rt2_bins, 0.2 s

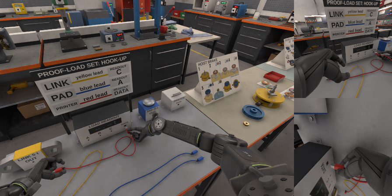R 607 -198 889, 63 78 0, 0 0 -100, 3, tips 13 27 104, 14 48 106, 6 37 56, -8 35 49, -18 34 45. L 500 105 988, 13 -62 -77, -99 0 -17, 11, tips 13 -22 104, 13 -56 105, 5 -36 63, -8 -33 56, -18 -33 50. Base. Head -29 38. Camera 129 -42 1510, 69 -38 -62, -49 -87 0

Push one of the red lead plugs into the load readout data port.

0 133 127 128 127 137 128 255 127 130 127 128 126 127 128 128 128 128 128 128 128 128 128 128 128 128 128 128 128 221 128 128 128 128 128 128 128 128 128 128 128 128 128 128 128 128 128 128 128 128
